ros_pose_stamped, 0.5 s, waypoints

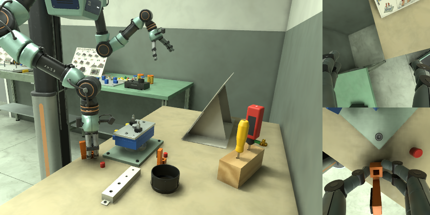R 219 -426 22, 0 0 -100, 38 -92 0, 17, tips 0 -18 145, 12 17 146, -12 17 146. L 462 259 340, 47 0 -88, -62 -71 -33, 126, tips 0 75 145, 12 -74 147, -12 -74 147. Base. Camera 453 -1171 418, 1 96 -28, 100 1 5
right_pose: {position: {x: 0.2191, y: -0.4256, z: 0.0223}, orientation: {x: -0.981, y: -0.195, z: 0.001, w: 0.000}}
right_gripper: {position: 0.0173}
right_thumb: {thumb_x: 0.0000, thumb_y: -0.0176, thumb_z: 0.1447}
right_index: {index_x: 0.0115, index_y: 0.0167, index_z: 0.1463}
right_middle: {middle_x: -0.0115, middle_y: 0.0169, middle_z: 0.1463}
left_pose: {position: {x: 0.4622, y: 0.2591, z: 0.3398}, orientation: {x: -0.897, y: 0.369, z: -0.224, w: 0.092}}
left_gripper: {position: 0.1261}
left_thumb: {thumb_x: 0.0000, thumb_y: 0.0751, thumb_z: 0.1454}
left_index: {index_x: 0.0115, index_y: -0.0741, index_z: 0.1465}
left_middle: {middle_x: -0.0115, middle_y: -0.0741, middle_z: 0.1465}
base: {forward: 0.0000, left: 0.0000, turn_left: 0.000}

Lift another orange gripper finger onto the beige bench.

right_pose: {position: {x: 0.2193, y: -0.4254, z: 0.0180}, orientation: {x: -0.981, y: -0.194, z: 0.001, w: -0.001}}
right_gripper: {position: 0.0025}
right_thumb: {thumb_x: 0.0000, thumb_y: -0.0156, thumb_z: 0.1442}
right_index: {index_x: 0.0115, index_y: 0.0143, index_z: 0.1458}
right_middle: {middle_x: -0.0115, middle_y: 0.0143, middle_z: 0.1457}
left_pose: {position: {x: 0.4618, y: 0.2591, z: 0.3398}, orientation: {x: -0.897, y: 0.369, z: -0.224, w: 0.092}}
base: {forward: -0.0001, left: 0.0000, turn_left: 0.000}
